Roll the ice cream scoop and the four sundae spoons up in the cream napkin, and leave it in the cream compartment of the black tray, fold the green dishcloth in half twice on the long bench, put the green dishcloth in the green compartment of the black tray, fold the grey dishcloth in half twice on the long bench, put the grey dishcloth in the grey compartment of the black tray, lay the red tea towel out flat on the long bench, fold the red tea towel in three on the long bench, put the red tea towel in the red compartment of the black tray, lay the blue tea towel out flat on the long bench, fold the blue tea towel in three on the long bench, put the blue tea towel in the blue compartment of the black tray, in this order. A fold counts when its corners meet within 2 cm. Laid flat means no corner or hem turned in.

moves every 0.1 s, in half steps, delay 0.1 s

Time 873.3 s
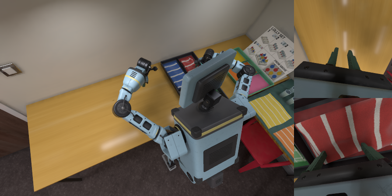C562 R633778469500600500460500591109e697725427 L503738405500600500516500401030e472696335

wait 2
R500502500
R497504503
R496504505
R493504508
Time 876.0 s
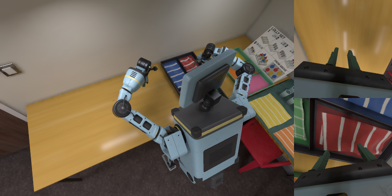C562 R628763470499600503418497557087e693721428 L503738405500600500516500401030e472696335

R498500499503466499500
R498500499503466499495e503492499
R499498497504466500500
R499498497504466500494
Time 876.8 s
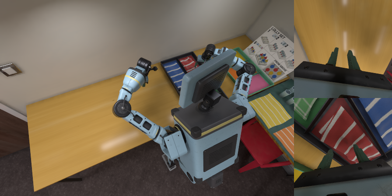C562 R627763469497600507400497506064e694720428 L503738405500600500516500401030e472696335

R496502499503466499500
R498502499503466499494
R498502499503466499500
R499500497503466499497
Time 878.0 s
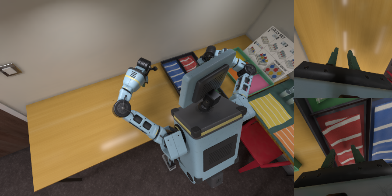C562 R627763466496600508408500460052e697722427 L503738405500600500516500401030e472696335

R528504444494508498500
R528508444493508497503
R522524455493508497500
R513536471493508497500
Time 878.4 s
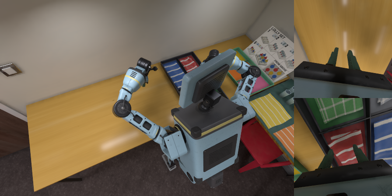C562 R633764454498600505406500466061e704722422 L503738405500600500516500401030e472696335

R507538483493506497500
R503530493494504500500
R501518496
hold
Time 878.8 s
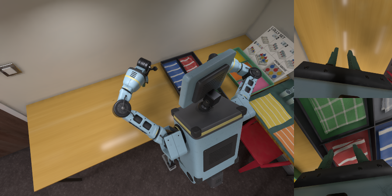C562 R634772450500600500405500470061e706724421 L503738405500600500516500401030e472696335

hold
hold
R499506502500502500500
R500512500
R501518498499502502500
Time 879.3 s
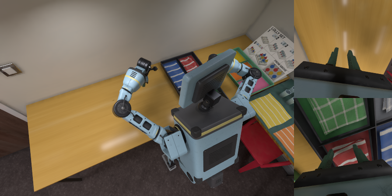C562 R635773450499600499404499471061e706725421 L503738405500600500516500401030e472696335

R499520497
R499520497499502502500
R499516497499502502500
R500510500
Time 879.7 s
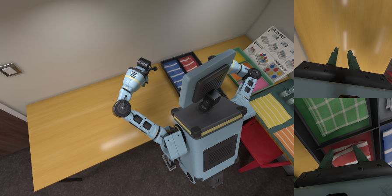C562 R634777449498600499404498472061e707726421 L503738405500600500516500401030e472696335

hold
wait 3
R500502500
R500504500
R500506500
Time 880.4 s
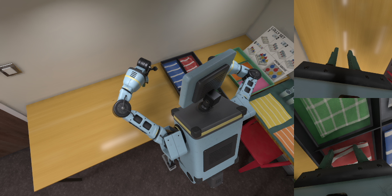C562 R634778449498600499404497472061e707727420 L503738405500600500516500401030e472696335

hold
R500506500500500500504
R498504499500498500500
R499504497500496500505
R497504497500496500500
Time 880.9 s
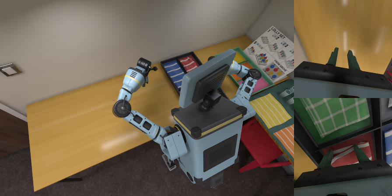C562 R634778449497600499404497472065e707727420 L503738405500600500516500401030e472696335

R497504497498494499504
R495504496498494499500
R495506496500496500504
R495504496500496500500
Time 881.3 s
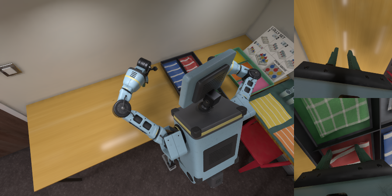C562 R634778449497600499405497469071e707727421 L503738405500600500516500401030e472696335

R497504497500494500504
R497504497500494500500
R497504497498494499504
R497504497
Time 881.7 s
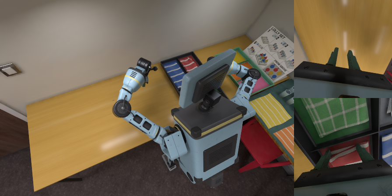C562 R633778448497600499406497465079e706727421 L503738405500600500516500401030e472696335

R497504497500496500500
hold
hold
hold
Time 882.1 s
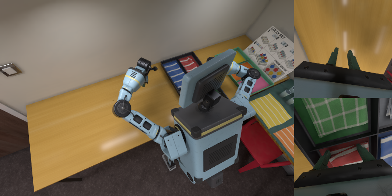C562 R632778448498600499407497463083e706727421 L503738405500600500516500401030e472696335

R500490500
R500474500499500497500
R495452509501498496497
R491438518503498497500
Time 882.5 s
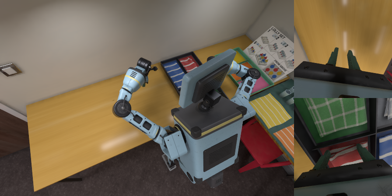C562 R632776448498600499407498463083e705726421 L503738405500600500516500401030e472696335

R482438530504496500500
R473446543506494502496
R466462555506496502500e461478523
R463476561507498503496
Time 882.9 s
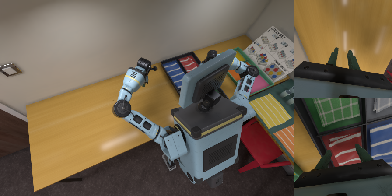C562 R628763454499600502408500460076e700722425 L503738405500600500516500401030e472696335

R464486565507500503500
R465492568507500503500
R472496556507500503500
R481496538
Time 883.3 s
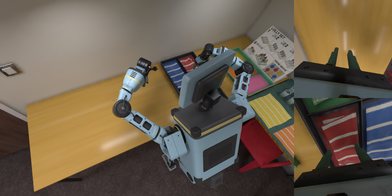C562 R621759468497600506409500459072e690720430 L503738405500600500516500401030e472696335

R491496518
R498500506502500501503
hold
R500500500500500500495
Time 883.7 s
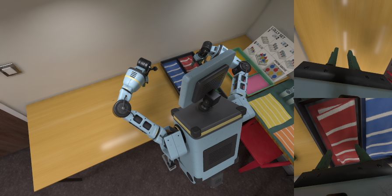C562 R618759473496600509409500459075e686720431 L503738405500600500516500401030e472696335

hold
hold
hold
R494504510
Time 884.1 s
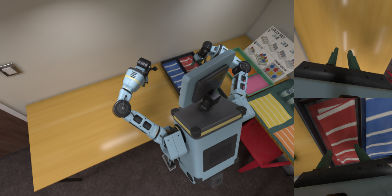C562 R618759473496600509409500459070e686720431 L503738405500600500516500401030e472696335

R484506524500500500503
R473510537
R467512547502500501506
R466514553
